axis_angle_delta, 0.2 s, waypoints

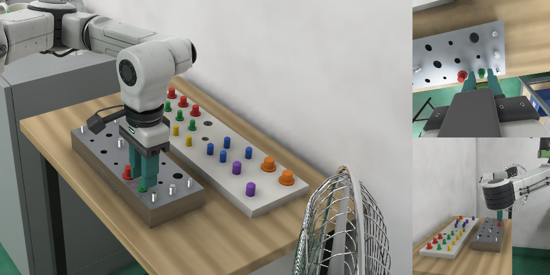R 611 -80 876, 0 0 -100, 0 -100 0, 29. Base. Camera 120 -882 1560, 52 66 -54, 80 -59 5

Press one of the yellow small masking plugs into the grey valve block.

position: 1.8 1.1 1.5; rotation: 0.47 0.81 0.36 0.1
base: 0.0 0.0 0.0
